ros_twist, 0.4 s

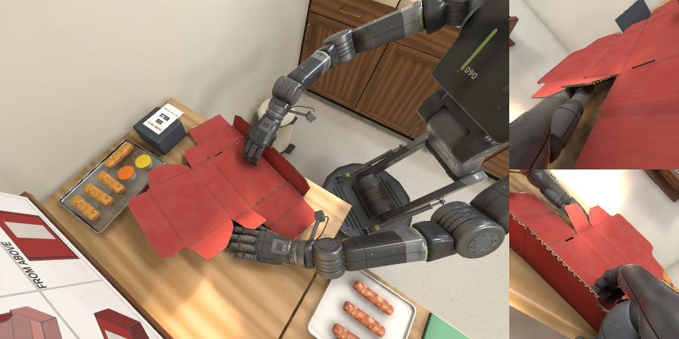R 624 -105 873, 18 13 -97, 79 57 22, 60, tips 15 9 124, 21 84 125, 4 85 125, -12 85 121, -26 84 111. L 718 155 825, 35 -21 -91, -78 46 -41, 30, tips 55 -104 75, 26 -143 97, 4 -154 102, -18 -145 98, -40 -123 85. Base. Camera 759 287 1539, -13 -46 -88, -96 29 -1

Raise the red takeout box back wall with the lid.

right_twist: {linear: {x: -0.002, y: 0.001, z: 0.001}, angular: {x: 0.00, y: 0.00, z: 0.00}}
right_gripper: {position: 0.059}
right_thumb: {thumb_x: 0.000, thumb_y: 0.000, thumb_z: 0.000}
right_index: {index_x: 0.000, index_y: 0.000, index_z: 0.000}
right_middle: {middle_x: 0.000, middle_y: 0.000, middle_z: 0.000}
right_ring: {ring_x: 0.000, ring_y: 0.000, ring_z: 0.000}
right_little: {little_x: 0.000, little_y: 0.000, little_z: 0.000}
left_twist: {linear: {x: -0.068, y: -0.079, z: 0.066}, angular: {x: -0.02, y: 0.00, z: -0.36}}
left_gripper: {position: 0.030}
left_thumb: {thumb_x: 0.000, thumb_y: 0.000, thumb_z: -0.003}
left_index: {index_x: 0.000, index_y: 0.000, index_z: 0.000}
left_middle: {middle_x: 0.000, middle_y: 0.000, middle_z: 0.000}
left_ring: {ring_x: 0.000, ring_y: 0.000, ring_z: 0.000}
left_little: {little_x: 0.000, little_y: 0.000, little_z: 0.000}
cmd_vel: {linear: {x: 0.000, y: 0.000}, angular: {z: 0.000}}
